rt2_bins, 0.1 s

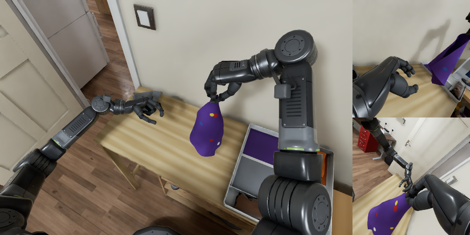R 547 -27 1192, -7 25 -97, -23 94 26, 0, tips 16 39 124, 23 47 125, 6 49 125, -10 43 56, -22 42 51. L 531 187 987, -11 -90 -42, -97 19 -14, 29, tips 15 -25 124, 24 -69 125, 6 -68 125, -10 -40 66, -21 -39 60. Base. Camera 182 -123 1613, 50 31 -81, 47 -88 -5

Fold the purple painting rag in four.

0 128 128 128 128 128 128 255 128 128 128 128 128 128 128 128 128 128 128 128 128 128 128 128 128 128 128 128 128 178 128 128 128 128 128 128 128 128 128 128 128 128 128 128 128 128 128 128
